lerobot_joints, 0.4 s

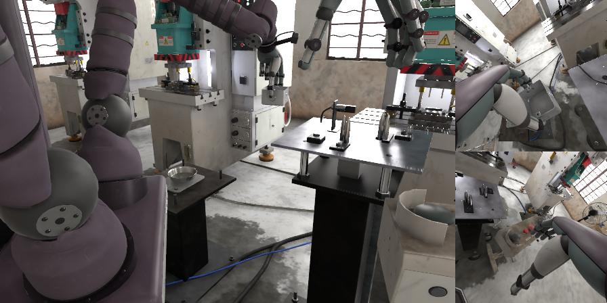R joints -25 -11 7 115 -40 57 42, 475 -165 697, 0 0 -100, 100 0 0, 114, tips 15 -24 137, 21 109 141, 4 109 141, -13 110 136, -28 111 118. L joints -11 5 -15 115 -65 53 91, 548 419 552, 0 0 -100, -50 -87 0, 70, tips 15 -1 140, 24 -86 141, 7 -86 140, -9 -37 58, -23 -35 52. Torso joints 528. Camera 233 -590 738, 14 92 -35, 99 -16 -3
{"right_j1.pos": -25.3, "right_j2.pos": -10.9, "right_j3.pos": 6.8, "right_j4.pos": 115.4, "right_j5.pos": -39.5, "right_j6.pos": 56.9, "right_j7.pos": 42.1, "right_grip.pos": 100, "right_thumb_x.pos": 15.0, "right_thumb_y.pos": -24.4, "right_thumb_z.pos": 137.4, "right_index_x.pos": 21.0, "right_index_y.pos": 109.2, "right_index_z.pos": 140.6, "right_middle_x.pos": 3.9, "right_middle_y.pos": 109.5, "right_middle_z.pos": 140.5, "right_ring_x.pos": -12.5, "right_ring_y.pos": 110.0, "right_ring_z.pos": 135.9, "right_little_x.pos": -28.1, "right_little_y.pos": 111.1, "right_little_z.pos": 118.1, "left_j1.pos": -11.2, "left_j2.pos": 5.0, "left_j3.pos": -15.4, "left_j4.pos": 114.8, "left_j5.pos": -65.1, "left_j6.pos": 53.2, "left_j7.pos": 91.1, "left_grip.pos": 61, "left_thumb_x.pos": 15.4, "left_thumb_y.pos": -1.2, "left_thumb_z.pos": 139.9, "left_index_x.pos": 23.8, "left_index_y.pos": -85.6, "left_index_z.pos": 140.5, "left_middle_x.pos": 6.6, "left_middle_y.pos": -85.8, "left_middle_z.pos": 140.4, "left_ring_x.pos": -8.9, "left_ring_y.pos": -36.7, "left_ring_z.pos": 57.8, "left_little_x.pos": -22.6, "left_little_y.pos": -35.2, "left_little_z.pos": 52.2, "t1.pos": 527.9}

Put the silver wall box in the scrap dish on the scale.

{"right_j1.pos": -25.3, "right_j2.pos": -10.9, "right_j3.pos": 6.8, "right_j4.pos": 115.4, "right_j5.pos": -39.6, "right_j6.pos": 56.8, "right_j7.pos": 42.1, "right_grip.pos": 100, "right_thumb_x.pos": 15.0, "right_thumb_y.pos": -24.3, "right_thumb_z.pos": 137.4, "right_index_x.pos": 21.1, "right_index_y.pos": 109.2, "right_index_z.pos": 140.6, "right_middle_x.pos": 3.9, "right_middle_y.pos": 109.5, "right_middle_z.pos": 140.5, "right_ring_x.pos": -12.6, "right_ring_y.pos": 110.0, "right_ring_z.pos": 135.9, "right_little_x.pos": -28.1, "right_little_y.pos": 111.1, "right_little_z.pos": 118.2, "left_j1.pos": -2.4, "left_j2.pos": 2.6, "left_j3.pos": -23.4, "left_j4.pos": 122.3, "left_j5.pos": -74.0, "left_j6.pos": 41.3, "left_j7.pos": 95.1, "left_grip.pos": 48, "left_thumb_x.pos": 16.2, "left_thumb_y.pos": -19.9, "left_thumb_z.pos": 139.0, "left_index_x.pos": 22.8, "left_index_y.pos": -74.9, "left_index_z.pos": 139.6, "left_middle_x.pos": 6.2, "left_middle_y.pos": -75.1, "left_middle_z.pos": 138.5, "left_ring_x.pos": -8.9, "left_ring_y.pos": -36.8, "left_ring_z.pos": 57.8, "left_little_x.pos": -22.6, "left_little_y.pos": -35.2, "left_little_z.pos": 52.1, "t1.pos": 527.9}
